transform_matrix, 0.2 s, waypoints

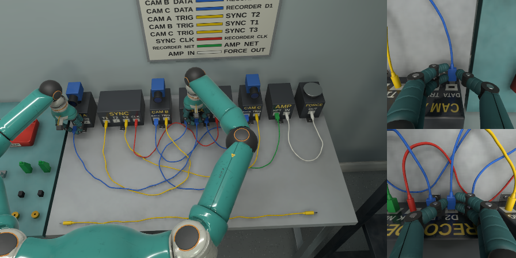R 648 -260 831, -1 1 -100, -4 100 1, 12, tips 0 -15 145, 12 14 146, -12 14 146. L 632 220 831, 4 -1 -100, 6 100 -1, 12, tips 0 17 145, 12 -13 147, -12 -13 147. Base. Camera -166 -252 1913, 58 0 -81, -4 -100 -3
right matrix: -0.999 -0.039 -0.013 0.648 -0.039 0.999 0.007 -0.260 0.013 0.007 -1.000 0.831; gripper: 0.012; thumb: 0.000 -0.015 0.145; index: 0.012 0.014 0.146; middle: -0.012 0.014 0.146
left matrix: -0.998 0.057 0.038 0.632 0.056 0.998 -0.012 0.220 -0.039 -0.010 -0.999 0.831; gripper: 0.012; thumb: 0.000 0.017 0.145; index: 0.012 -0.013 0.147; middle: -0.012 -0.013 0.147
base: 0.000 0.000 0.000

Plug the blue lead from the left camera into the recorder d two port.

right matrix: -0.999 -0.038 -0.010 0.650 -0.038 0.999 0.007 -0.260 0.009 0.008 -1.000 0.831; gripper: 0.000; thumb: 0.000 -0.006 0.141; index: 0.012 0.006 0.144; middle: -0.012 0.007 0.144
left matrix: -0.997 0.066 0.044 0.637 0.065 0.998 -0.009 0.219 -0.045 -0.006 -0.999 0.830; gripper: 0.000; thumb: 0.000 0.009 0.142; index: 0.012 -0.007 0.144; middle: -0.012 -0.006 0.144
